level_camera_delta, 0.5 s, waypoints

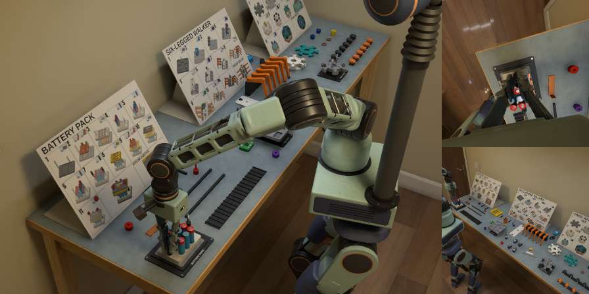R -130 1105 1005, 0 100 0, -86 0 51, 13. Base. Camera 1173, 0 61 79, 100 -1 0

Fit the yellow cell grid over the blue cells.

R500488500500500500515 B500500500
